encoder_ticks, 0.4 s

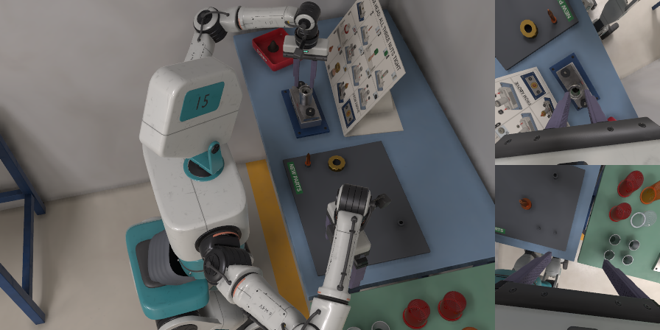R joints 137 66 -98 116 124 -112 56, 320 -300 173, 0 0 -100, 0 -100 0, 128. L joints 121 52 -100 89 -71 105 -82, 468 314 132, 0 0 -100, -87 49 0, 36. Torso joints 206. Base. Camera -43 -844 1425, 15 57 -81, 95 -32 -4
3605,2795,936,3364,3459,769,2681,128,3428,2639,909,3057,1237,3245,1120,36,206,0,0,2048

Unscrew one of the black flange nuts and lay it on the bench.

3605,2795,937,3364,3459,769,2681,128,3344,2594,947,3130,1218,3183,871,36,206,0,0,2048
